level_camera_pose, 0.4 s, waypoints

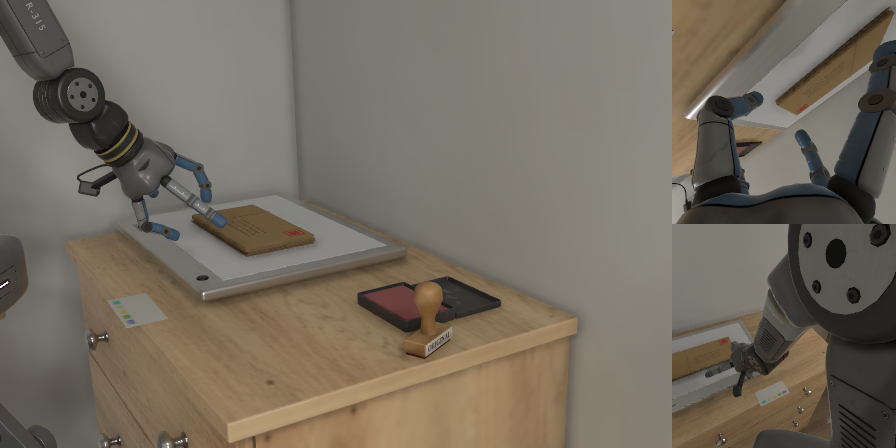R -210 286 1074, 51 76 41, 60 -65 46, 53, tips 0 -38 123, 96 0 108, 0 28 124, -93 0 112. Camera 385, -1 28 96, 100 3 0
R447572519551576541560435546053t500500500i500500500m500500500r500500500

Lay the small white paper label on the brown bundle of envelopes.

R440577501538573557537431563030t500510499m500489498r496500497
